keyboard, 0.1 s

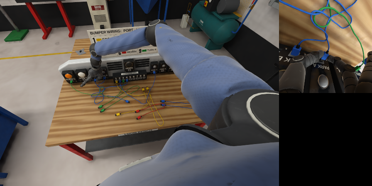R -395 817 757, -31 94 13, -79 -17 -59, 65, tips 0 -17 176, 15 126 155, -15 16 178. Base. Head -30 53. Camera 1752, 0 80 60, 100 0 0

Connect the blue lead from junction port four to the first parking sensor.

> f1 w2 x15
